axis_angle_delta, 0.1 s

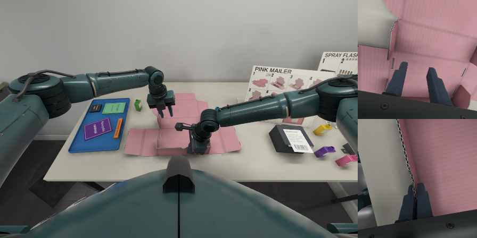R 390 -46 48, 0 26 -97, 100 4 0, 3. L 545 58 109, 1 -17 -99, 4 -98 17, 34. Base. Head 0 50. Camera 105 0 597, 64 0 -77, 0 -100 0

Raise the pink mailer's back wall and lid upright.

right position: 0.0 -0.1 -0.6; rotation: -0.34 0.86 -0.39 0.3; gripper: 0.0
left position: 2.4 2.3 0.4; rotation: 0.99 -0.11 0.00 4.5
base: 0.0 0.0 0.0
head: 0.1 0.0
